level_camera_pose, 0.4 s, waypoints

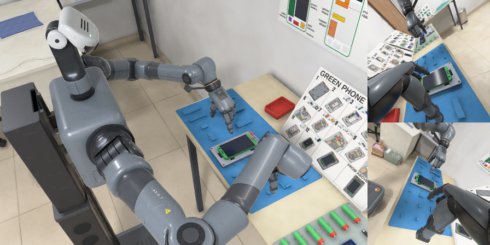R 173 852 621, -1 100 -1, -13 0 99, 55, tips 17 -1 123, 28 96 124, 6 44 75, -13 40 67. L 57 880 916, 2 100 0, -63 1 78, 70, tips 17 12 122, 29 -105 124, 6 -44 75, -13 -40 67. Base. Camera 981, -7 69 72, 99 11 0
R543713405499600499487500599055t500500500i500500500m500500500r500500500 L514720479502600500437501578070t500500500i500500500m500500500r500500500 B500500500

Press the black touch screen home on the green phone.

R531706397499600499504501600071t500489498i501510499 L491711490501600500428501569071t500501500
